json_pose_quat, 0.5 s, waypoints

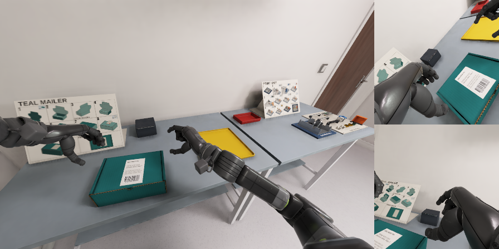R 478 -107 194, 60 60 -53, 70 -7 71, 41, tips 15 8 125, 15 85 125, 7 43 74, -10 41 66, -22 39 60. L 499 157 200, 3 -18 -98, -83 54 -12, 63, tips 15 -7 124, 21 -85 125, 4 -85 125, -13 -86 122, -28 -89 109. Base. Head -20 29. Camera 115 -30 505, 79 -30 -54, -34 -94 3
{"right": {"position": [0.478, -0.107, 0.194], "rotation": [0.047, 0.550, 0.679, 0.484], "gripper": 0.041, "thumb": [0.015, 0.008, 0.125], "index": [0.015, 0.085, 0.125], "middle": [0.007, 0.043, 0.074], "ring": [-0.010, 0.041, 0.066], "little": [-0.022, 0.039, 0.060]}, "left": {"position": [0.499, 0.157, 0.200], "rotation": [0.031, 0.473, -0.876, 0.086], "gripper": 0.063, "thumb": [0.015, -0.007, 0.124], "index": [0.021, -0.085, 0.125], "middle": [0.004, -0.085, 0.125], "ring": [-0.013, -0.086, 0.122], "little": [-0.028, -0.089, 0.109]}, "base": [0.000, 0.000, 0.000], "head": [-0.348, 0.502]}

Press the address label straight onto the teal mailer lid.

{"right": {"rotation": [0.043, 0.545, 0.682, 0.486], "thumb": [0.015, 0.009, 0.125], "ring": [-0.010, 0.040, 0.065], "little": [-0.021, 0.039, 0.060]}, "left": {"position": [0.499, 0.164, 0.203], "rotation": [0.031, 0.473, -0.877, 0.085], "thumb": [0.015, -0.008, 0.124], "index": [0.021, -0.086, 0.125], "middle": [0.004, -0.086, 0.125], "little": [-0.027, -0.088, 0.108]}}
